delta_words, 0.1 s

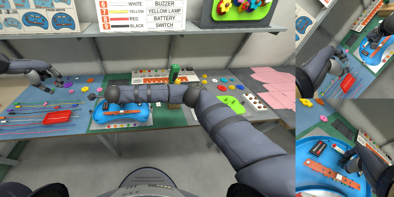R -156 485 380, 0 100 1, -7 -1 100, 2, tips 15 38 124, 24 56 125, 6 54 124, -10 40 66, -21 39 59. L -361 268 292, -1 100 0, -24 0 -97, 20, tips 15 -30 125, 24 -64 125, 6 -64 126, -10 -40 66, -22 -39 60. Base. Head 0 49. Camera 533, 0 75 66, 100 0 0

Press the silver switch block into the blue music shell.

R right 0 tipaway 0 close 2t501506498i499497499m500499500r500500497l501500497 L away 1 open 1i500500500m500500500r500500501l500500500 B500500500 E500499
